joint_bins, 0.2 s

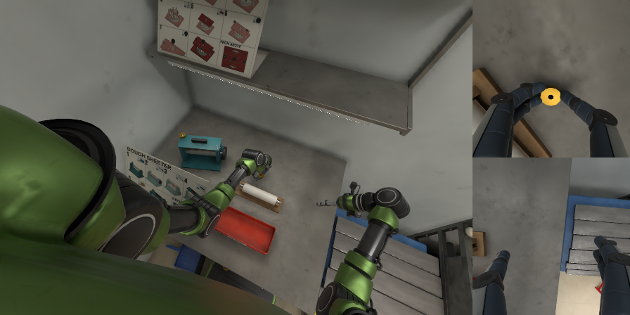R joints 12 6 97 41 -106 74, 517 -240 1003, 17 0 -98, 17 -98 3, 126, tips 0 -75 146, 12 74 147, -12 74 147. L joints -7 13 66 22 -44 145, 593 127 879, 0 0 -100, 86 -52 0, 24, tips 0 22 145, 12 -17 146, -12 -21 146. Torso joints 816. Base. Head 26 57. Camera 97 30 1808, 49 24 -84, 44 -90 0

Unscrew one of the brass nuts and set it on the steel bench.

128 128 128 128 128 128 255 128 128 128 128 128 128 128 128 128 128 128 128 128 128 128 66 128 133 128 128 122 128 128 124 128 128 128 128 128 128 128
